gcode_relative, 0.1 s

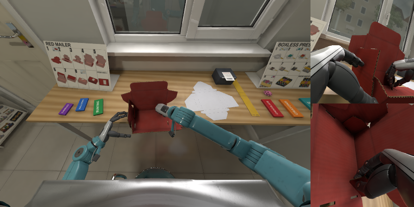R 478 -44 768, 37 -10 -92, 58 80 15, 0, tips 14 43 121, 24 54 124, 5 56 124. L 385 145 803, 31 -90 -30, -87 -14 -47, 96, tips 15 12 123, 21 -95 127, 4 -106 126. Base. Head 0 54. Camera 158 0 1308, 58 0 -81, 0 -100 0

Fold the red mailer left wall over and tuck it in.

T2 G91 G1 X1.2 Y-5.4 Z4.9 A0.7 B-2.2 C2.9 S90.7
T2 M100 (thumb) 0.0 -5.1 1.1
T2 M100 (index) -0.4 -2.0 1.0
T2 M100 (middle) 0.0 1.2 0.0
